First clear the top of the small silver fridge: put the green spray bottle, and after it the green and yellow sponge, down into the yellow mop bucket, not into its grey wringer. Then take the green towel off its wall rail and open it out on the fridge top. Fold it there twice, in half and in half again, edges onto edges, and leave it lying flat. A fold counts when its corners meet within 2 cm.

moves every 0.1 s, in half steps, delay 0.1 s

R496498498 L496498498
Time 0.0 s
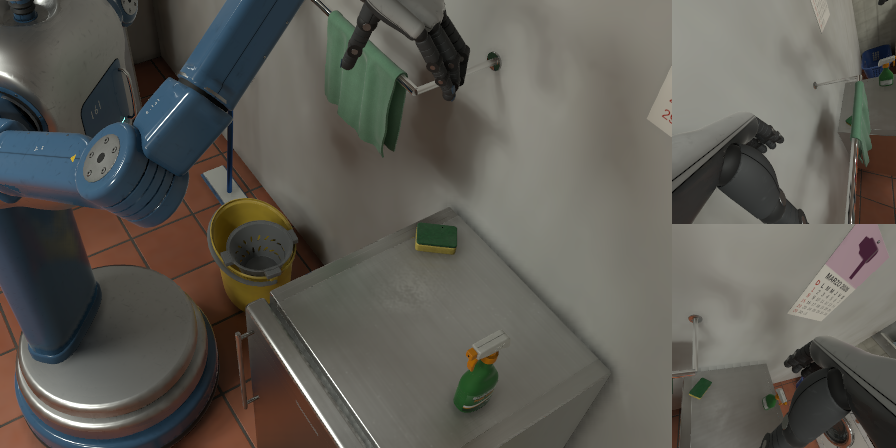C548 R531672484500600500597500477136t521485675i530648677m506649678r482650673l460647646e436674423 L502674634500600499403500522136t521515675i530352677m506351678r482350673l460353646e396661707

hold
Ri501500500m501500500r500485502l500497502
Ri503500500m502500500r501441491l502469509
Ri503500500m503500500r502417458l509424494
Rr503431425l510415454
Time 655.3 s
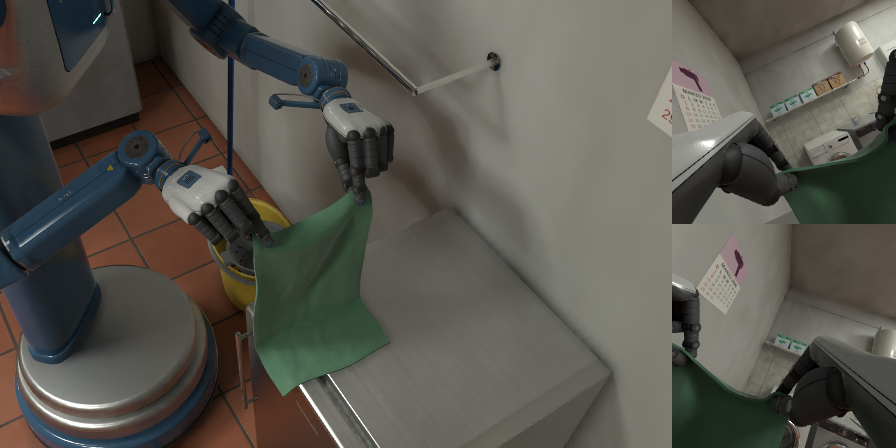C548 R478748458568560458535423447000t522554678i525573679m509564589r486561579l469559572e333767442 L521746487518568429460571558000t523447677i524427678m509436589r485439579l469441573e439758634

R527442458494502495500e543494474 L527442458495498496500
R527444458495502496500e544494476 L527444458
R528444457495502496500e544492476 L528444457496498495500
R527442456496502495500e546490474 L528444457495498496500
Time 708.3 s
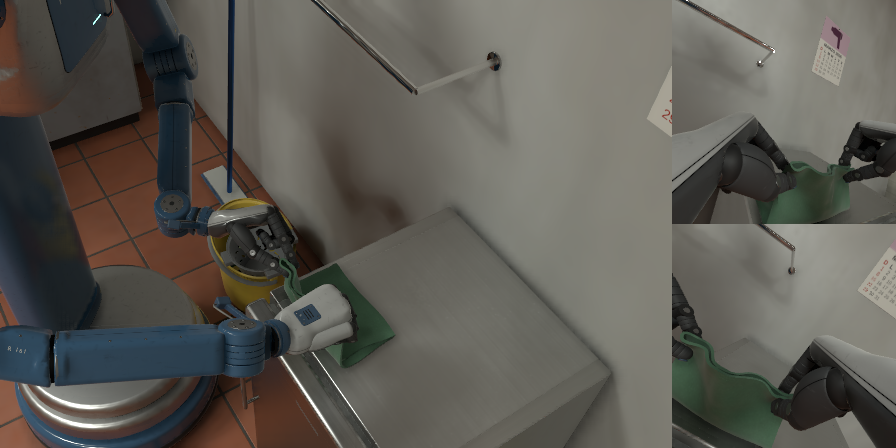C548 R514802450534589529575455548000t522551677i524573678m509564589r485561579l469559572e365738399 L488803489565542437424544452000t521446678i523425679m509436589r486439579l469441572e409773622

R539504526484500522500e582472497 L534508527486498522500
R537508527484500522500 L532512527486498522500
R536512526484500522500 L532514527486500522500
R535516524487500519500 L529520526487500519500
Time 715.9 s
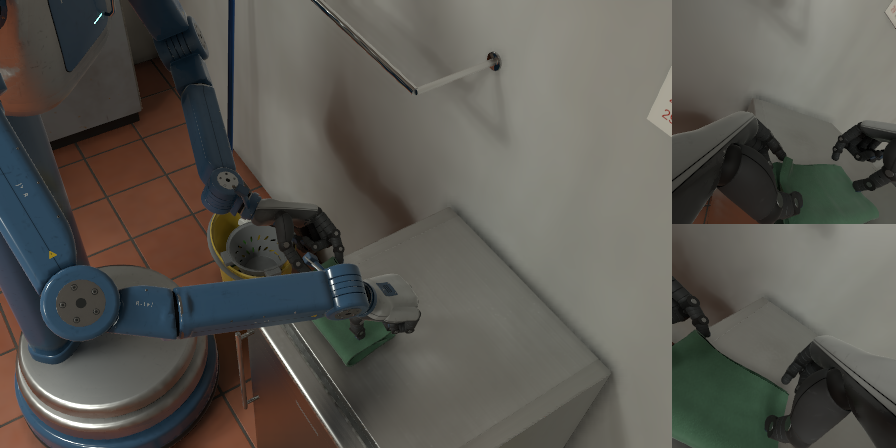C548 R534818462497600504584500554038t522525677i522608678m509562606r486557593l469556585e409733414 L506819503548547426416500446038t521475677i521393678m509438605r486443594l469444584e414770634

R501494504 L500494503
R501494504 L500496503
L501496504
R501496504 L500496503
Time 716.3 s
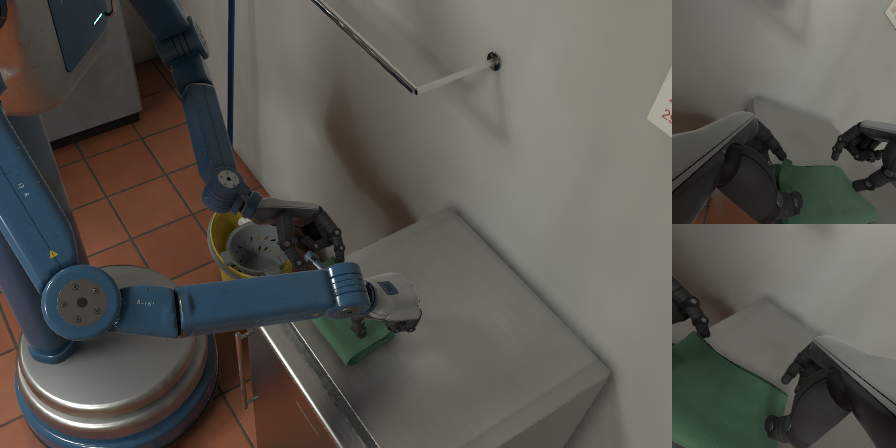C548 R535818462497600504584500554038t522525677i522608678m509562606r486557593l469556585e409733414 L506819503548547426416500446038t521475677i521393678m509438605r486443594l470444584e414769634

R501494504 L500494503
R501494504 L500494503
R500494503 L502496503
R500494503 L501496504
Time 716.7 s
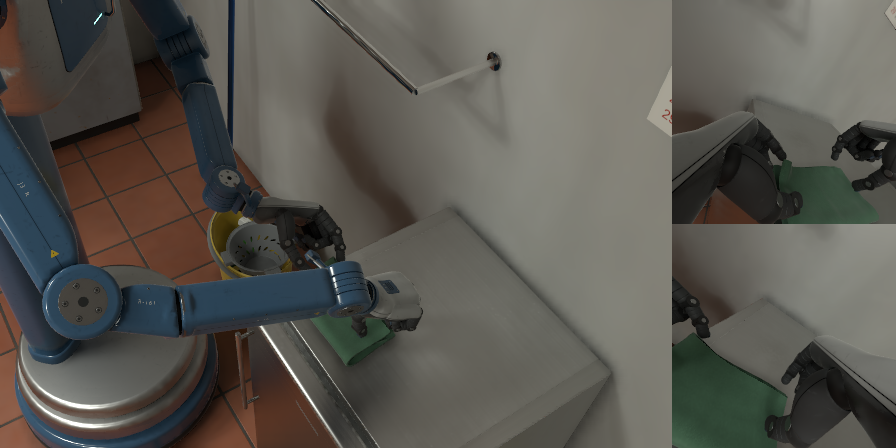C548 R535817462497600504584500554038t522525677i522608678m509562606r486557593l469556585e409733414 L506818503548547426416500446038t521475677i521393678m509438605r486443594l470444584e414769635

R500490503 L499492506
R500484503 L496486508
R500472500 L489476515
R500460497 L483466524
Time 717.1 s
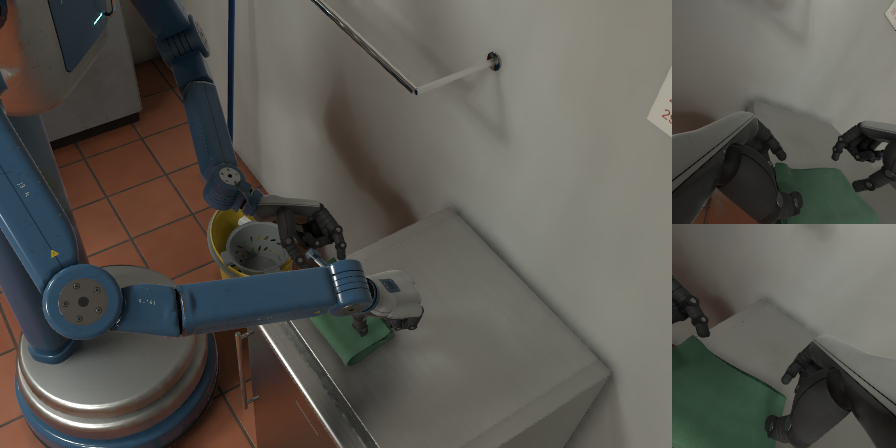C548 R535816462497600504584500554038t522525677i522608678m509562606r486557593l469556585e410732414 L506817504548547426416500446038t521475677i521393678m509438605r486443594l470444584e414769636

R504450492 L479456532
R508444487 L477450536
R511446485 L479450532
R512452482 L484456526e505488531
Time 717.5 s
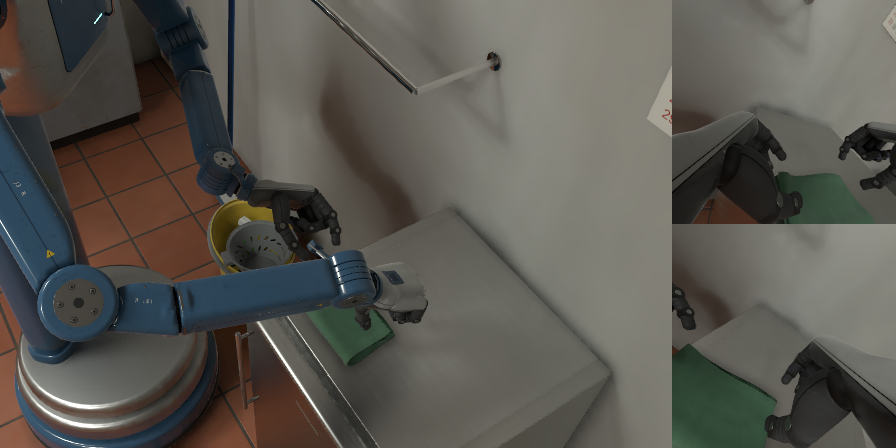C548 R537807461498600504584500554038t522525677i522608678m509562606r486557593l470556585e410729411 L503809509548547426416500446038t521475677i521393678m509438605r486443594l470444584e413768643

R508468487 L492470516
R504484492 L496484508
hold
L498498501
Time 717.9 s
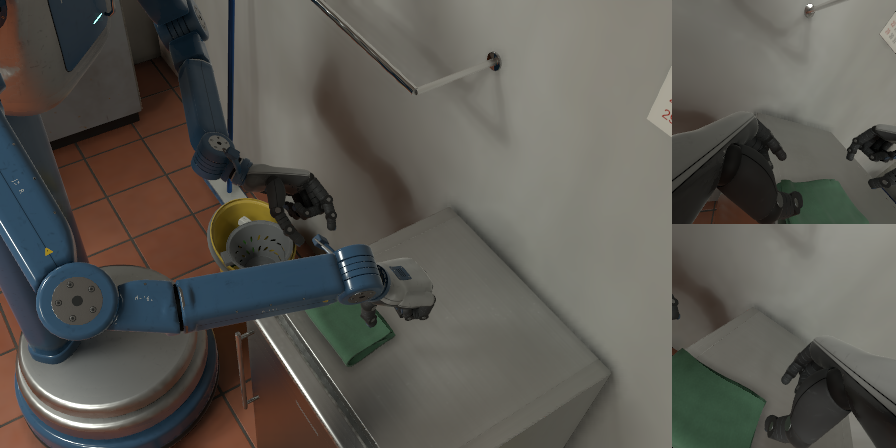C548 R539801458497600504584500554038t522525677i522608678m509562606r486557593l470556585e411726409 L500803513548547426416500446038t521475677i521393678m509438605r486443594l470444584e413766648

hold
hold
R497498502
R497498502
hold
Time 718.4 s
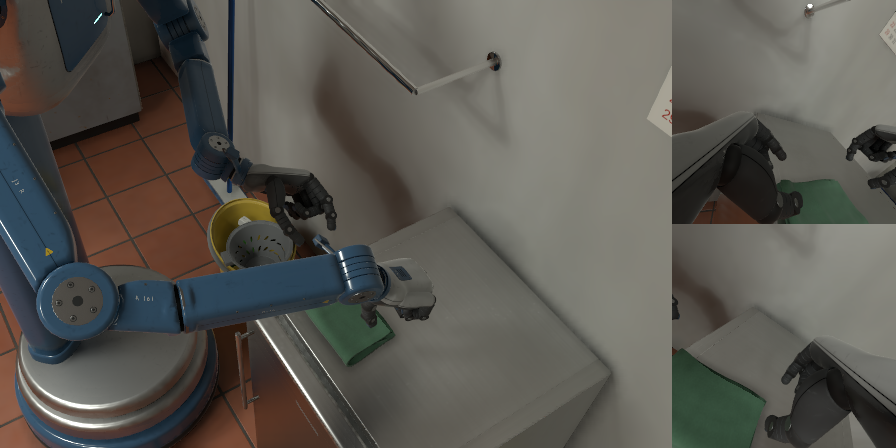C548 R539801458497600504584500554038t522525677i522608678m509562606r486557593l470556585e411726409 L500803513548547426416500446038t521475677i521393678m509438605r486443594l470444584e413766648

R497496502
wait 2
R487484489t500498500i500502500e502488489 L491486509t500502500i500498500
R478468476t500495500i500505500 L485472516t500505500i500495500
R470450462t500493500i500507500 L478460521t500507500i500493500
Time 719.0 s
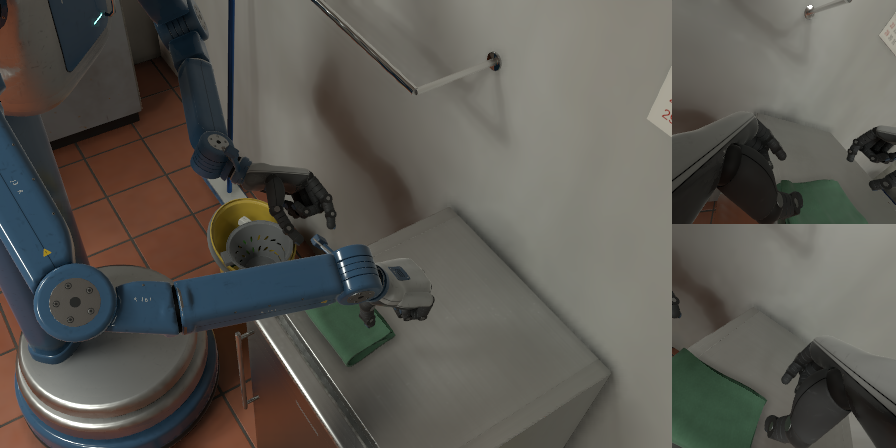C548 R537799456497600504584500554039t521525677i522609678m509562606r486557593l470556585e410726408 L500801514548547426416500446039t521476677i521391678m509438605r486443594l470444584e412766649

R465446461 L475454523t501505500
R464444457 L474454526
R465446459 L474454526
R471456464 L481462521
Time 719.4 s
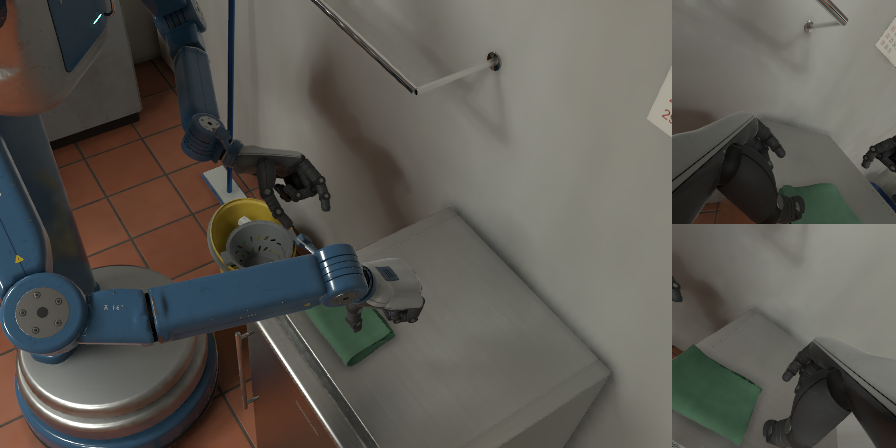C548 R531789448498600504584499554048t521519677i522615678m509562606r486557593l470556585e403721399 L495793519548547426416500446048t521481677i521385678m509438605r486443594l470444584e411764654

R478468474 L486470515
R488482487 L493484510
R496490498
hold
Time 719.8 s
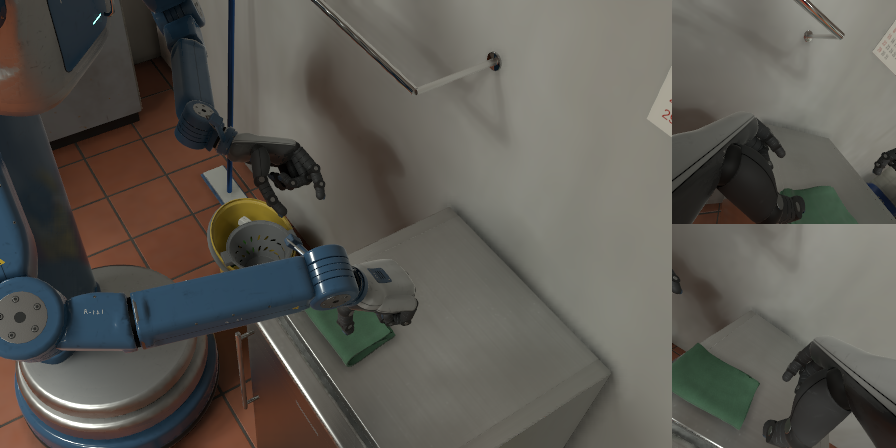C548 R527783443498600505584499554048t521519677i522615678m509562606r486557593l470556585e399717395 L492788521548547426416500446048t521481677i521385678m509438605r486443594l470444584e410763658

hold
hold
hold
hold
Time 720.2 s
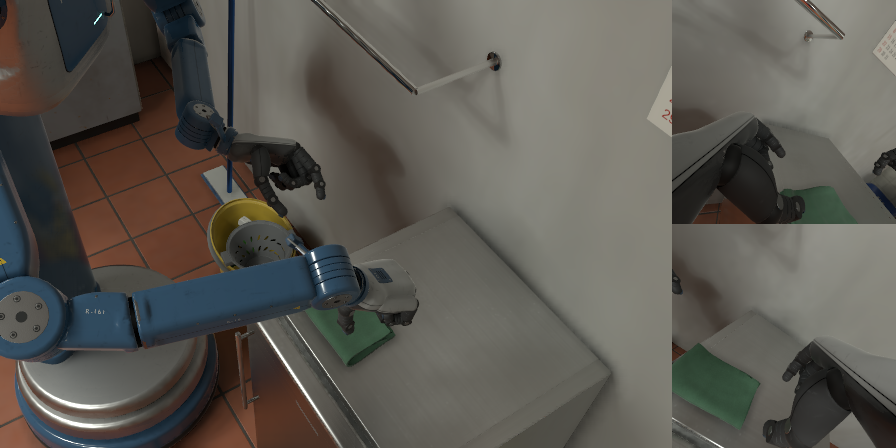C548 R527783443497600504584500554048t521519677i522615678m509562606r486557593l470556585e399717395 L492788521548547426416500446048t521481677i521385678m509438605r486443594l470444584e410763658

hold
hold
hold
hold
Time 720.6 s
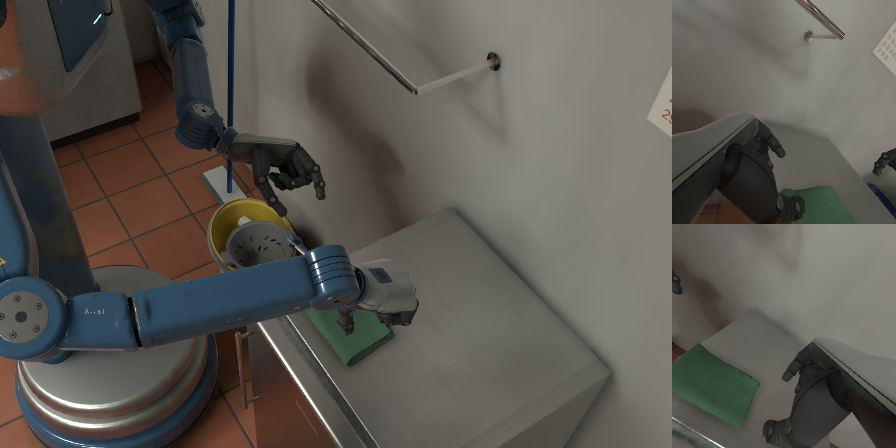C548 R527783443497600504584500554048t521519677i522615678m509562606r486557593l470556585e399717395 L492788521548547426416500446048t521481677i521385678m509438605r486443594l470444584e410763658

hold
hold
hold
hold
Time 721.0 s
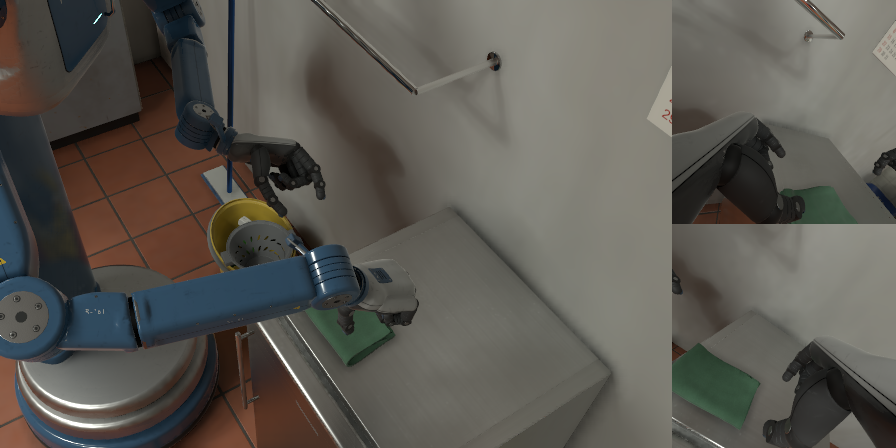C548 R527783443497600504584500554048t521519677i522615678m509562606r486557593l470556585e399717395 L492788521548547426416500446048t521481677i521385678m509438605r486443594l470444584e410763658

done
